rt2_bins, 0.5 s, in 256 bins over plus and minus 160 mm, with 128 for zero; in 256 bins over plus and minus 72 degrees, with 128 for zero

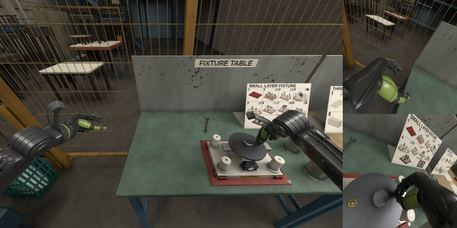R 491 -409 144, 1 0 -100, 82 -58 1, 0, tips 14 43 121, 23 56 124, 6 59 124, -9 41 60, -21 40 55. L 517 304 233, 54 -61 -57, -74 -67 1, 63, tips 15 -8 124, 24 -86 126, 6 -86 125, -10 -40 66, -21 -39 59. Base. Camera 109 1 585, 80 0 -60, 0 -100 0

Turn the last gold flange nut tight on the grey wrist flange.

0 128 127 128 128 128 130 195 128 124 129 128 130 128 128 130 128 128 127 130 128 128 129 128 128 128 128 128 128 86 128 128 128 128 128 128 128 128 128 128 128 128 128 128 128 128 128 128
